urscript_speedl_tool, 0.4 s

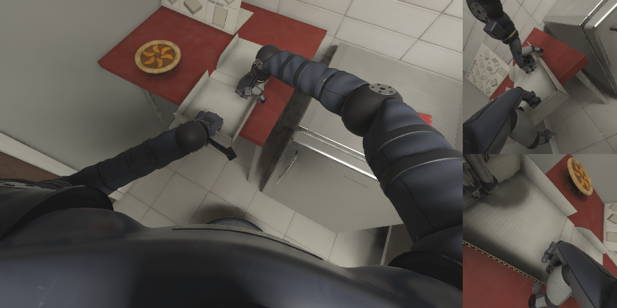R 82 633 510, 34 94 -6, -78 32 54, 26, tips 16 17 107, 18 72 104, 6 44 74, -10 40 66, -21 39 60. L -68 612 346, -17 98 12, -44 3 -90, 47, tips 15 -17 125, 23 -79 126, 6 -78 126, -10 -41 66, -21 -39 59. Base. Head 11 66. Camera 1499, 0 91 41, 100 0 0

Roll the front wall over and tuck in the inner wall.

speedl(in_tool([-0.003, 0.004, 0.002, 0.00, 0.00, 0.00]), a=5) # right
rq_move(156) # right
set_thumb([0.000, 0.000, 0.000]) # right
set_index([-0.003, 0.002, -0.002]) # right
set_middle([0.000, 0.000, 0.000]) # right
set_ring([0.000, 0.000, 0.000]) # right
set_little([0.000, 0.000, 0.000]) # right
speedl(in_tool([-0.007, 0.041, -0.011, 0.00, 0.00, 0.00]), a=5) # left
rq_move(144) # left
set_thumb([0.000, 0.000, 0.000]) # left
set_index([0.002, 0.004, -0.001]) # left
set_middle([0.000, 0.002, -0.002]) # left
set_ring([0.000, 0.000, 0.000]) # left
set_little([0.000, 0.000, 0.000]) # left
set_base([0.000, 0.000, -0.004])
set_head([0.00, 0.00])
